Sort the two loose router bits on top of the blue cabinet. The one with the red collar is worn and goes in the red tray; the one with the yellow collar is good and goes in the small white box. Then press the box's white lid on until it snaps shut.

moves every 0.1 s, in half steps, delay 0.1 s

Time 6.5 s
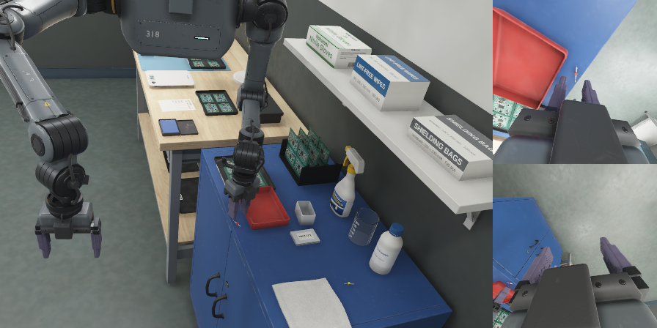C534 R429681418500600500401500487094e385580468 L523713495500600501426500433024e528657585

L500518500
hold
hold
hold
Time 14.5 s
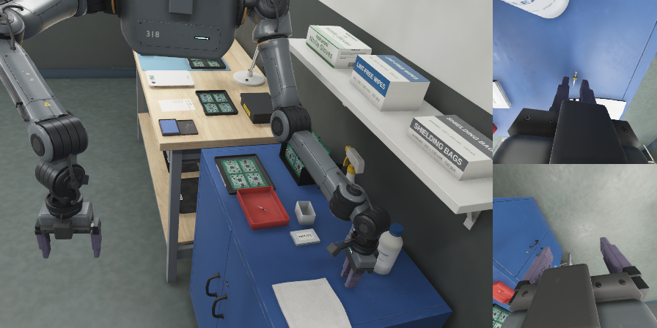C534 R429681418500600500401500487094e385580468 L600716445500600500514500401024e553640519

hold
L500508500500502500500
L500514500
L502516500
L502512500
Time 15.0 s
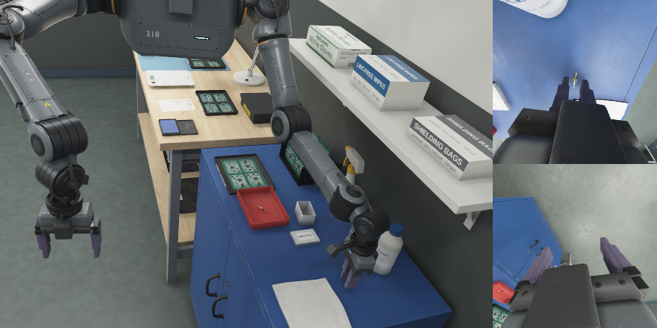C534 R429681418500600500401500487094e385580468 L600718445500600500514500401024e553640518

L500506500
hold
L500500500500500500476
hold
hold
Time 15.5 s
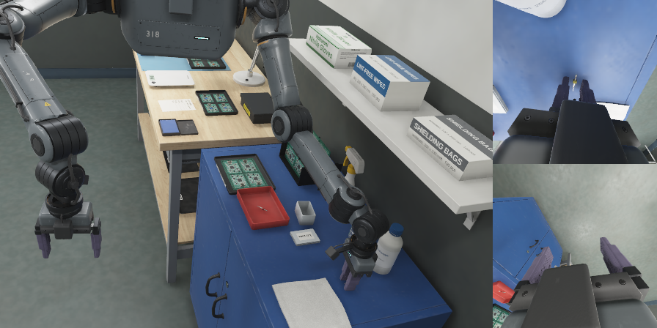C534 R429681418500600500401500487094e385580468 L600719445500600500514500401024e553639518

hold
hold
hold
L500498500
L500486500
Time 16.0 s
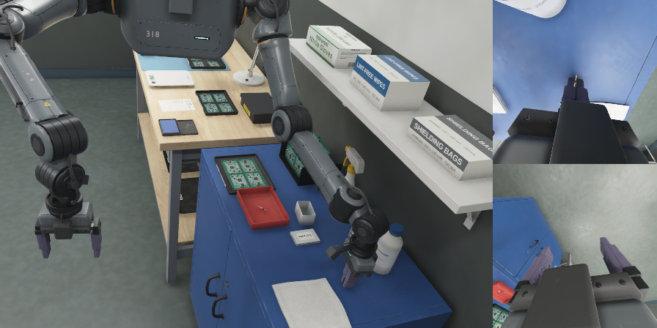C534 R429681418500600500401500487094e385580468 L600719445500600500514500401006e553639518

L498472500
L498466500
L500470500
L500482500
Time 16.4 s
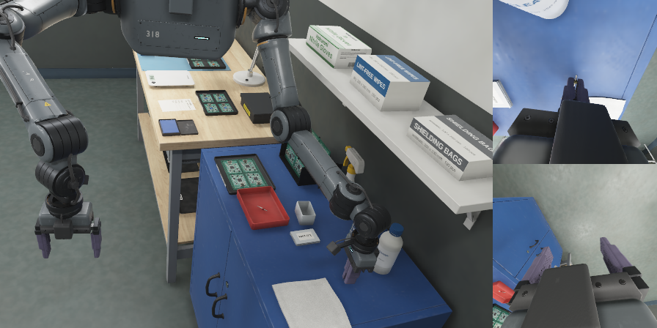C534 R429681418500600500401500487094e385580468 L600713445500600500514500401007e552641520

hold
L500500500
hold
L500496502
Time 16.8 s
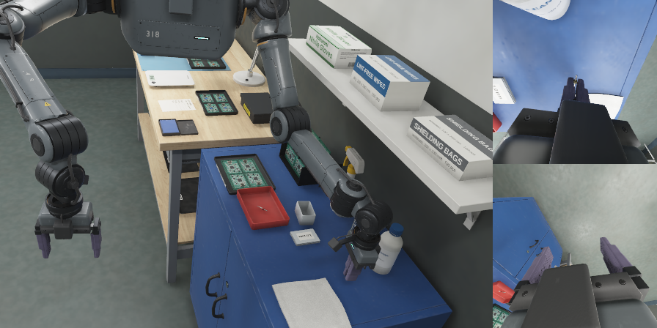C534 R429681418500600500401500487094e385580468 L600711445500600500514500401007e552641520

L497482510502490500500
L492470525502476500500
L483470549500460500500
L475478576500448500500
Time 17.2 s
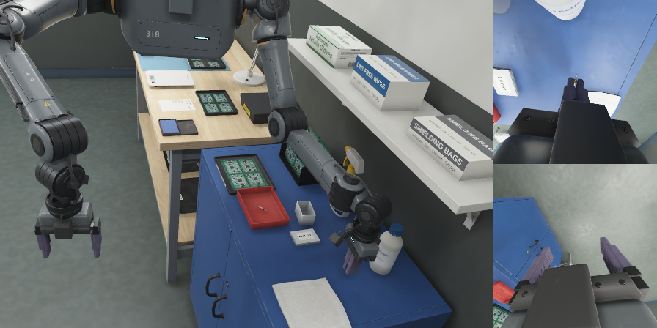C534 R429681418500600500401500487094e385580468 L598706450500600500531500405006e550646526

L470488588500442500500
L470492588502442502500
L470494588502440502500
L470494590502440500500e488526591
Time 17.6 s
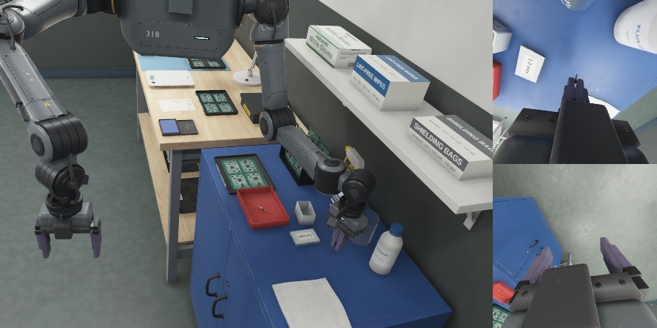C534 R429681418500600500401500487094e385580468 L591703472500600500573500431006e546654544

L468496592502440500500
L470496590500440502500
L472494588500442502500
L472494586502444500500
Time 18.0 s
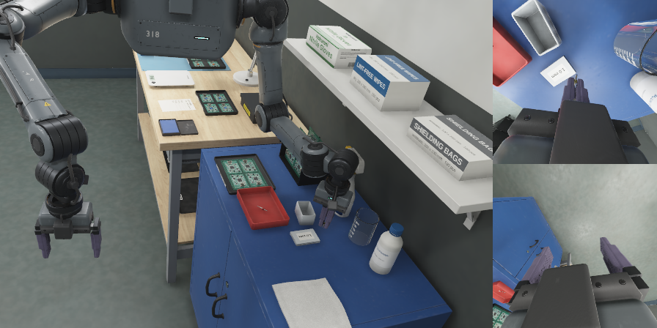C534 R429681418500600500401500487094e385580468 L585702489500600500593500464006e544657565

L473498580502448500500
L477502572500452500500
L480508559500458500500
L483514549502466502500
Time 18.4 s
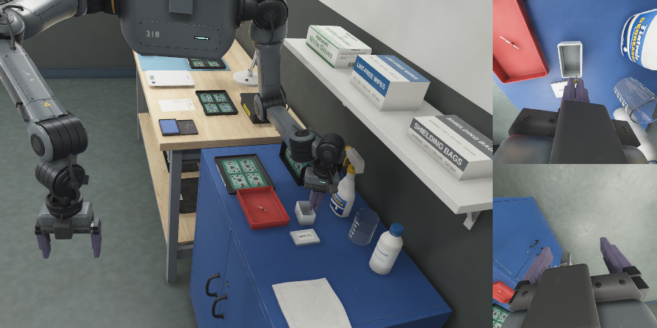C534 R429681418500600500401500487094e385580468 L579702505500600500600500500006e542656580

L490518531502476502500
L495520516500484500500
L496514506
L498506502502498500500
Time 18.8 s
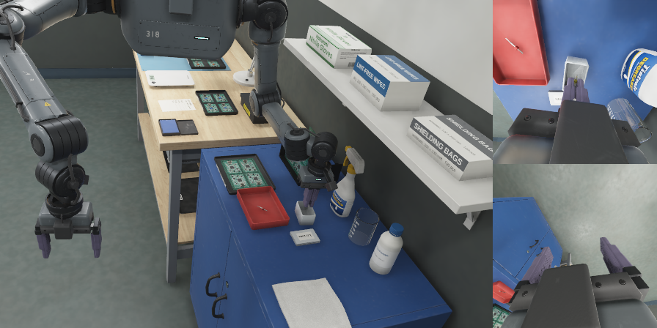C534 R429681418500600500401500487094e385580468 L578706510499600500599501514006e539656583

hold
L502500500500500500500
hold
hold
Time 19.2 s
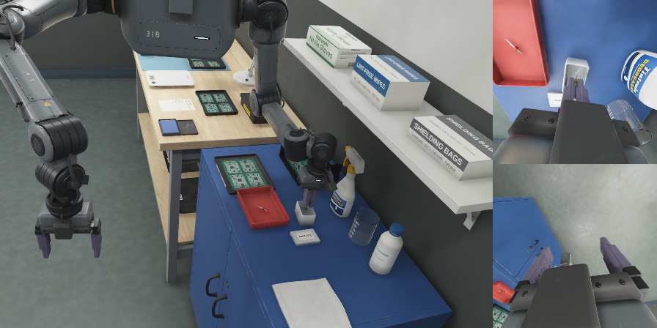C534 R429681418500600500401500487094e385580468 L578706510499600501599501514006e539656583

hold
L502514498498500498500
L502530496
L498536496
